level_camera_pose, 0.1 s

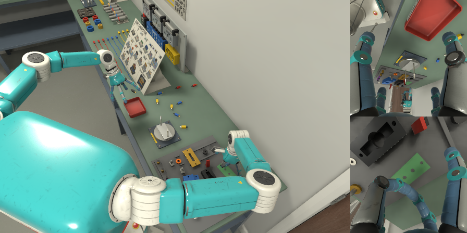R 273 985 523, 0 100 0, 81 0 58, 0, tips 0 -4 110, 75 0 122, 0 3 111, -76 0 122. L -228 889 867, 37 90 -25, -14 32 94, 126, tips 0 73 123, 73 0 123, 0 -73 123, -73 0 123. Base. Camera 1057, 2 77 63, 100 -3 0
R568746381500600500581500558000t500500500i500500500m500500500r500500500 L443722467537590475486532594126t500500500i500500500m500500500r500500500 B500500500

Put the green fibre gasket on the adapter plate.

R570747380500600500582500558001t500518480i501500500m500473467
